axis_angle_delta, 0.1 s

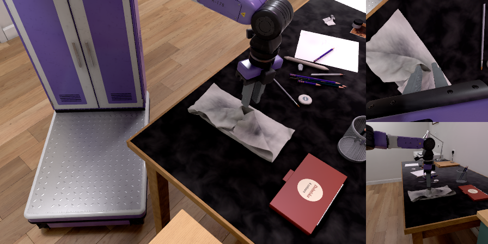R 315 614 803, 0 0 -100, -41 91 0, 26. Camera 920 382 1436, -64 4 -77, 5 100 1

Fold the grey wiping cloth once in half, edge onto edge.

position: 0.4 -0.1 0.1; rotation: -0.01 0.00 -1.00 8.8
